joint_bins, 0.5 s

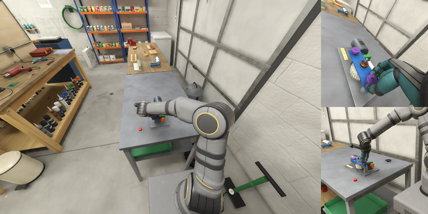R joints 24 25 59 110 109 -62 -48, 502 117 89, 23 15 -96, 54 -84 0, 23, tips 13 22 104, 20 57 105, 5 58 105. Torso joints 530. Base. Camera 21 147 627, 72 -11 -69, -15 -99 0

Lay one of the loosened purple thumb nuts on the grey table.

130 125 130 125 134 125 123 24 127 125 129 128 129 128 128 129 129 128 128 128 128
